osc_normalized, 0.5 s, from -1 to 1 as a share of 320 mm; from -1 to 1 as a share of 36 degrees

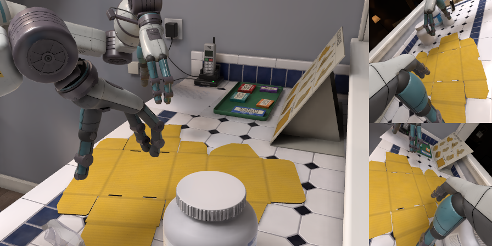R 786 -99 144, -1 -2 -100, 38 92 -2, 119, tips 21 -14 152, 30 130 154, 6 130 155. L 656 254 146, -2 0 -100, -75 66 1, 119, tips 21 14 152, 30 -130 154, 6 -130 154. Base. Camera 1149 -580 474, -39 82 -41, 90 43 0

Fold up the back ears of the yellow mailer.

[0.000, 0.000, 0.000, 0.000, 0.000, 0.000, -1.00, 0.000, 0.000, 0.000, 0.000, 0.000, 0.000, 0.000, 0.000, 0.000, 0.027, -0.040, -0.006, 0.019, -0.014, -0.074, -1.00, 0.000, 0.000, 0.000, 0.000, 0.000, 0.000, 0.000, 0.000, 0.000, 0.000, 0.000, 0.000]
